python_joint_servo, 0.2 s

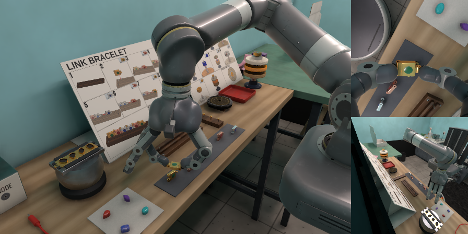R joints 39 70 100 131 -97 96 35, 384 215 76, -1 7 -100, 89 46 2, 27, tips 0 -28 158, 30 101 174, 0 23 160, -30 100 173. Torso joints 704. Camera 79 600 473, 54 -69 -48, -79 -61 0
arm.servo_j([0.680, 1.223, 1.739, 2.279, -1.699, 1.681, 0.616])
arm.gripper.move(0.027)
arm.move_thumb(0.000, -0.028, 0.158)
arm.move_index(0.030, 0.101, 0.174)
arm.move_middle(0.000, 0.023, 0.160)
arm.move_ring(-0.030, 0.100, 0.173)
torso.move(0.704)

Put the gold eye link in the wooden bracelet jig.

arm.servo_j([0.706, 1.231, 1.733, 2.265, -1.654, 1.662, 0.321])
arm.gripper.move(0.012)
arm.move_thumb(0.000, -0.025, 0.156)
arm.move_middle(0.000, 0.019, 0.158)
arm.move_ring(-0.030, 0.100, 0.174)
